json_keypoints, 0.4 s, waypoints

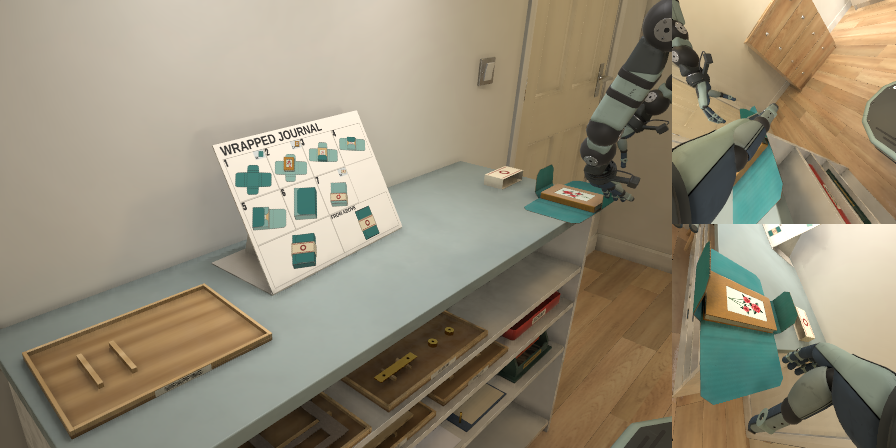R 524 -204 930, 0 -1 -100, 75 67 0, 78, tips 12 -6 104, 18 85 105, 4 84 105, -11 85 102. L 386 115 904, 0 0 -100, -6 100 0, 25, tips 47 -87 62, 23 -120 81, 3 -128 86, -15 -121 83. Base. Camera -64 1372 1397, 68 -61 -40, -67 -75 0
{"right": {"points": [524.0, -203.5, 1050.4, 487.4, -236.9, 930.6, 560.4, -171.7, 930.1], "thumb": [12.4, -5.8, 104.1], "index": [17.7, 84.7, 105.3], "middle": [3.7, 84.4, 105.3], "ring": [-10.8, 85.1, 102.2]}, "left": {"points": [385.6, 114.9, 1024.1, 384.6, 137.0, 904.1, 387.1, 92.4, 904.2], "thumb": [47.2, -87.0, 62.2], "index": [22.6, -120.4, 81.4], "middle": [3.1, -128.2, 85.9], "ring": [-14.5, -121.4, 82.7]}, "base": [0.0, 0.0, 0.000]}

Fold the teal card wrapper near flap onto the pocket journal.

{"right": {"points": [546.0, -189.7, 1049.6, 503.8, -215.1, 929.6, 587.9, -164.5, 929.5], "index": [17.8, 84.8, 105.3], "middle": [3.7, 84.2, 105.3], "ring": [-10.8, 84.9, 102.2]}, "left": {"points": [385.8, 99.5, 1020.3, 384.7, 121.7, 900.2, 387.2, 76.6, 900.3], "thumb": [47.0, -87.0, 62.3], "index": [22.9, -120.6, 81.5], "middle": [3.2, -128.3, 85.7], "ring": [-14.6, -123.4, 80.7]}, "base": [0.5, 0.1, 0.000]}
